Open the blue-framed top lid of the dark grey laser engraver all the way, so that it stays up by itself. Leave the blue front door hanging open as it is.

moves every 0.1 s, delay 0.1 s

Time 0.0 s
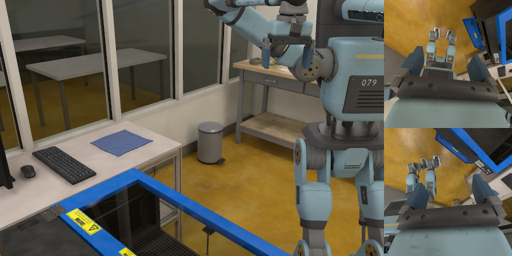C523 R559547464500600500400500496094e522511556 L681536441500600500400500497094e767511488

hold
R500504499500501500500
R500510497500503500500
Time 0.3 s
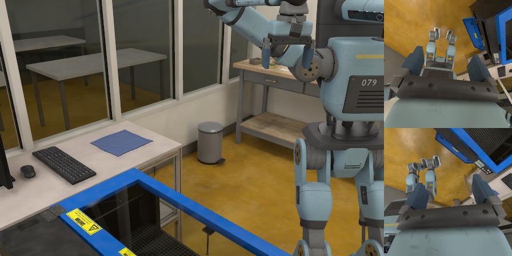C523 R559547464500600500400500497094e522511556 L681536441500600500400500497094e767511488

R499522494501507500500
R498534491502511500500
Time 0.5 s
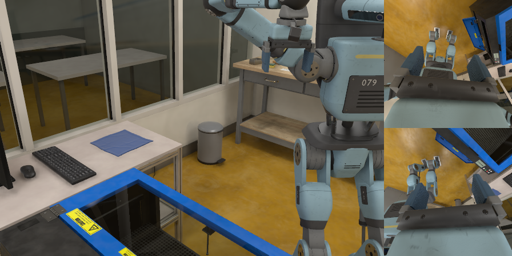C523 R559550463500600500400500500094e521511556 L681536441500600500400500497094e767511488

R496544489501515500500
R494549490501517499500
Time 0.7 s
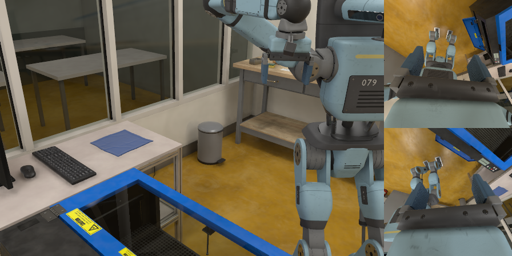C523 R559556462500600501400500507094e521512554 L682536441500600500400500497094e767511488

R492550493501518497500
R490549496500518497500
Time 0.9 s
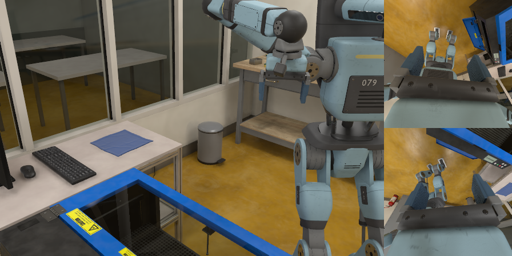C523 R558570459502600503403501523094e520514551 L682536441500600500400500497094e767511488

R488547499499518496500
R487545501499518495500
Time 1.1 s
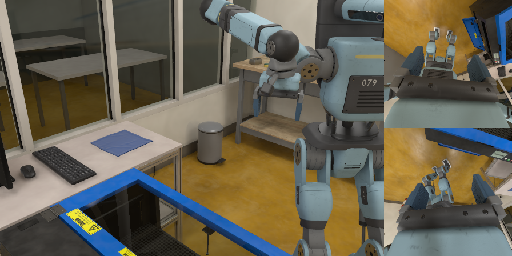C523 R555581458505600502407503537094e519518550 L681536441500600500400500497094e767511488

R486543503498518495500e488522507
R485541505497517495500
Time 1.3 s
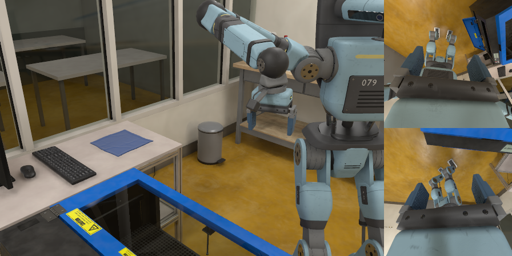C523 R552591458509600501414507550094e516523550 L681536441500600500400500497094e767511488

R484538507496517495500
R483536509495517494500
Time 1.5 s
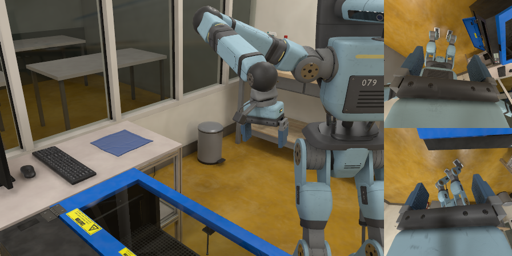C523 R549600459513599497421512561094e513528552 L681536441500600500400500497094e767511488

R482534510495517494500e488531524
R482533511494517495500e494517523
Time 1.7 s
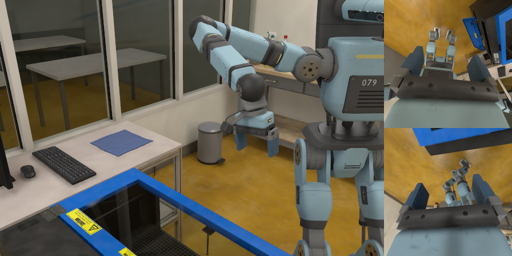C523 R545608461517598491431518570094e509537557 L681536441500600500400500497094e767511488

R483532512494516495500e499501521
R484530513493516495500
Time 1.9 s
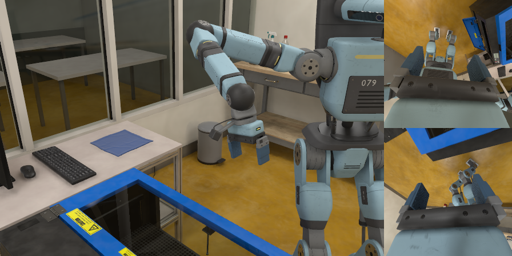C523 R541615464520597484442524577094e507541562 L681536441500600500400500497094e767511488

R483528514492517496500
R482526515492517496500
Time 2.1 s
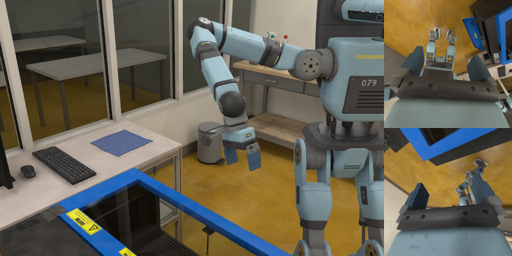C523 R537622466521595476453531583094e508539566 L682536441500600500400500497094e767511488

R483525516492516496500
R483524515492516497500
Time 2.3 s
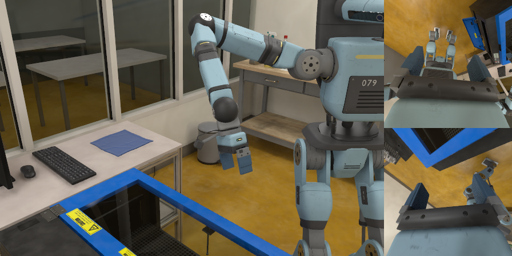C523 R533628470521592468465538586094e509536570 L682536441500600500400500497094e767511488

R484523515491516498500
R486522515491516498500
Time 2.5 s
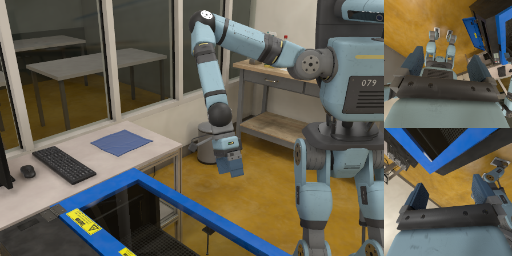C523 R529633473519590460477544587094e510533572 L681536441500600500400500497094e767511488

R487519514492514498500
R490515511494511499500
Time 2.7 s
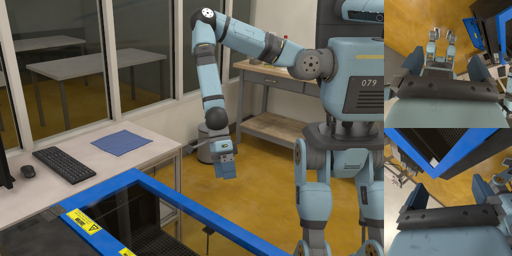C523 R526638476515586452488550586094e510531572 L681536441500600500400500497094e767511488

R492513510495510500500e508478475
R493511509495509500500e514470458
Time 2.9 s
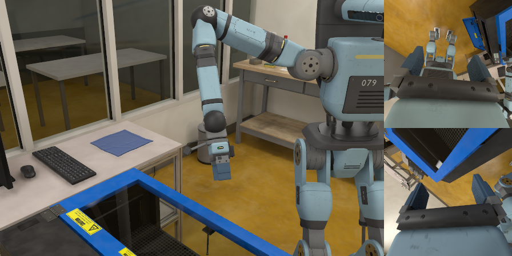C523 R524641478511584446496554584094e511529571 L681536441500600500400500497094e767511488

R494512509494510499500e516473451
R493513509494511500500
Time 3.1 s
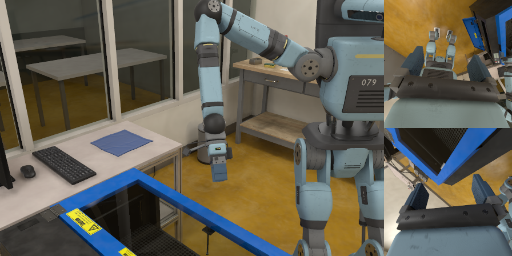C523 R522644480508581442502558582094e514522562 L681536441500600500400500497094e767510488

R491514510493512501500
R490516513492515501500
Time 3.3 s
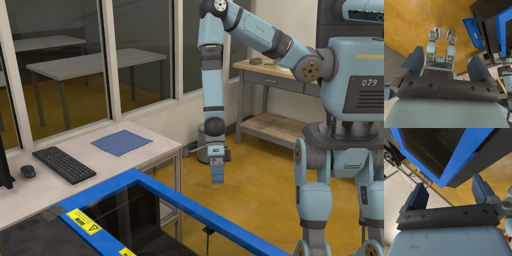C523 R521647482503578438509562578094e518519552 L682536441500600500400500497094e767511488

R490517515492516501500
R492517515492517501500
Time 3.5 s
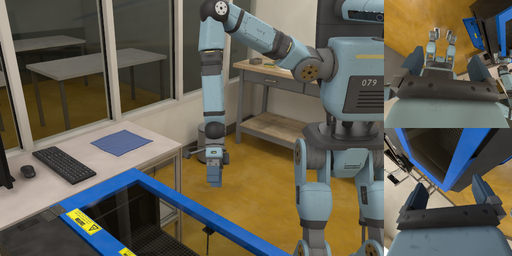C523 R518651485495574433519566572094e518520547 L681536441500600500400500497094e767511488

R494517514492517501500
R494517514493517502500
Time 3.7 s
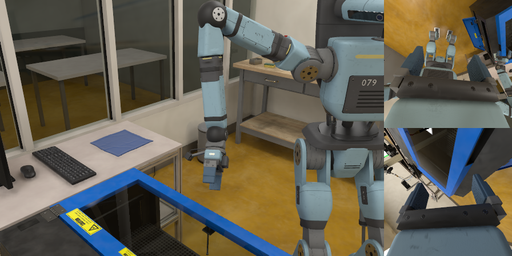C523 R517654489486570430527571565094e517524545 L681536441500600500400500497094e767511488

R495516514494517502500
R497515512494515502500
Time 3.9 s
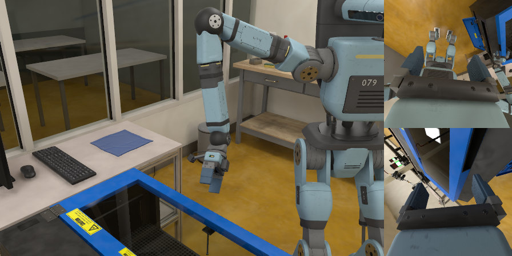C523 R515658492475566429535574557094e514529545 L682536441500600500400500497094e767511488

R498512510495513502500
R499508507497509502500
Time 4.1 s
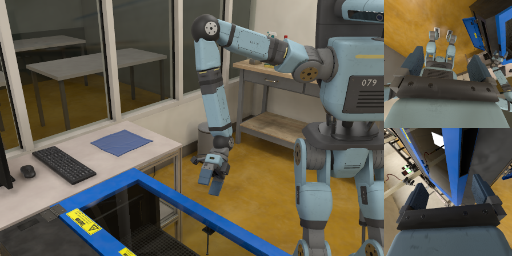C523 R514661494467562429540577549094e512535546 L681536441500600500400500497094e767511488

R500505504499505501500
R500502502499503500500
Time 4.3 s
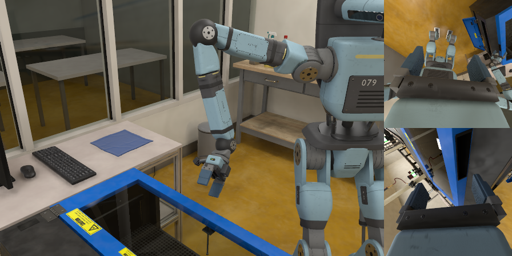C523 R514663496462561430541579546094e510538548 L681536441500600500400500497094e767511488

R500500500
hold
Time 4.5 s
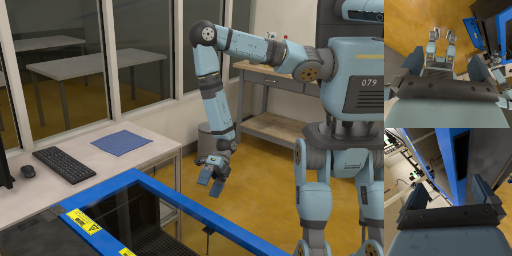C523 R514663496460560431542579544094e510540548 L681536441500600500400500497094e767511488

hold
R495503498500499501500
R491507496499499502500
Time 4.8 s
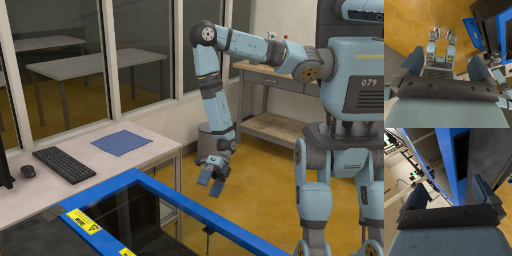C523 R514663496460560431542579544094e510540548 L681536441500600500400500497094e767511488

R489511492497500502500
R487512488496500503500
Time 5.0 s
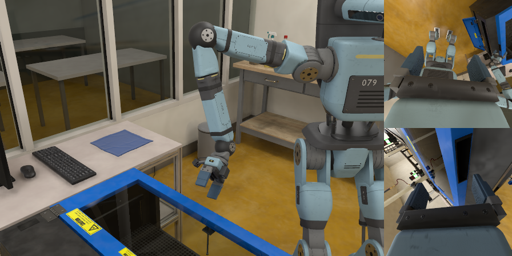C523 R512665495460559430541580544094e509542549 L682536441500600500400500497094e767511488

R486510487497500503500
R486507487498500503500
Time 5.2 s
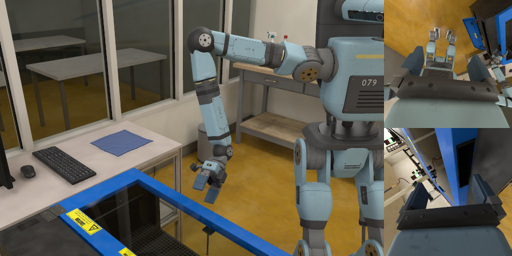C523 R509667492459556428539582542094e507547551 L681536441500600500400500497094e767511488

R488504488
R489502488
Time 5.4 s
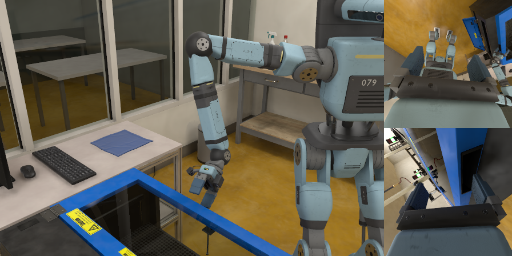C523 R506669489457554427537584540094e506550553 L681536441500600500400500497094e767511488

R488501488
R489498489
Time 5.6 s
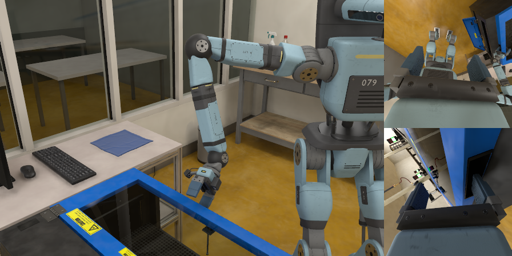C523 R504670486457554427537584540094e506552553 L681536441500600500400500497094e767511488

R493485494
R497470497500500499500
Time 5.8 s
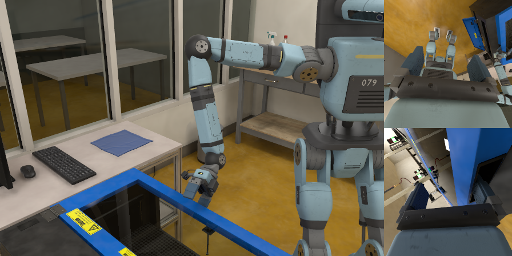C523 R501669484457554427537584540094e506552553 L681536441500600500400500497094e767511488

R496454496500500500500
R494446494501500500500
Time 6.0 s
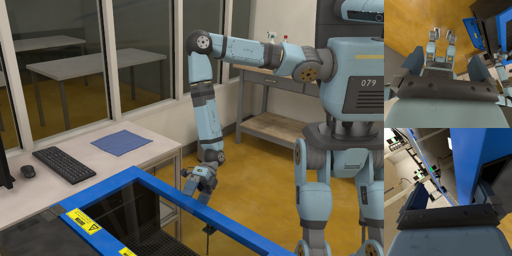C523 R501665483458555428539583541094e508545551 L681536441500600500400500497094e767511488

R491446491502501498500
R488449488504501496500
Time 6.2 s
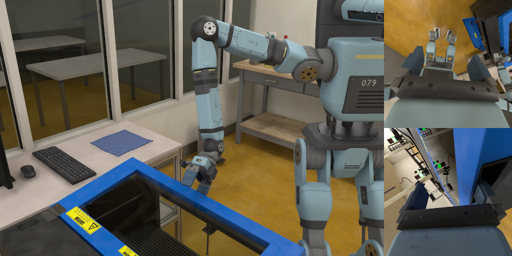C523 R500654483459556428539582542094e512532548 L681536441500600500400500497094e767511488

R486450485504500496500
R484451483504500496500
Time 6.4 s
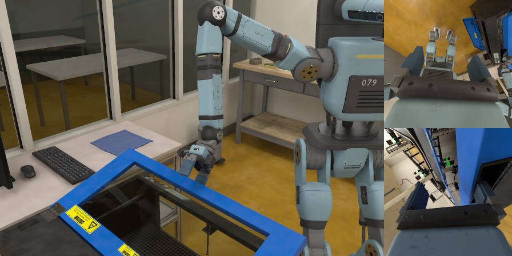C523 R498643481461561431542579545094e518520546 L681536441500600500400500497094e767511488

R481453481504500495500
R479455480505501495500
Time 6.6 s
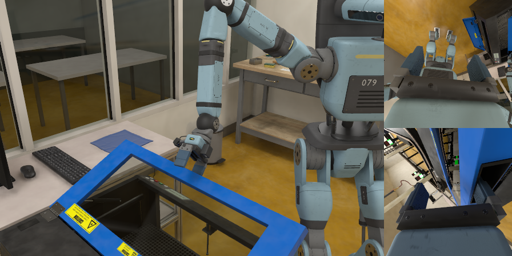C523 R495632477463565433545575548094e523511548 L681536441500600500400500497094e767511488

R478458478505501496500
R477460476504500496500
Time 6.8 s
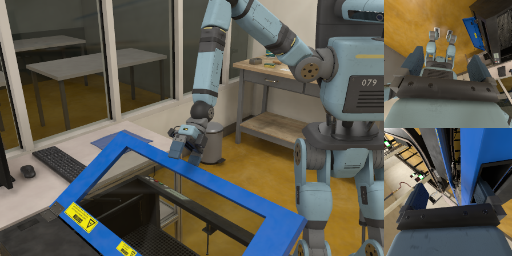C523 R491623473466569436548571552094e528505550 L682536441500600500400500497094e767511488

R475461475504500495500
R473464474505501495500
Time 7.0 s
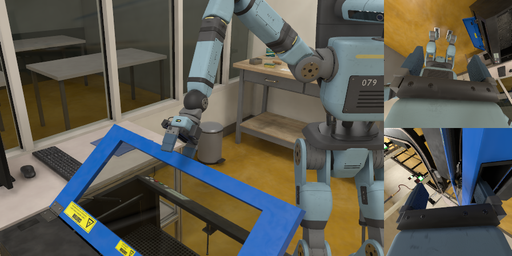C523 R488616470468572439550568554094e530501551 L682536441500600500400500497094e767511488

R472466472505501495500
R471469471505500495500
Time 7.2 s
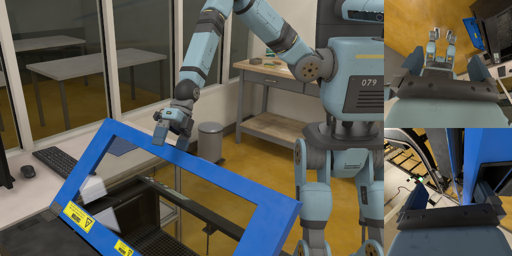C523 R481606463472577443554562557094e530501551 L681536441500600500400500497094e767511488

R470472470505500495500
R470474470505500495500
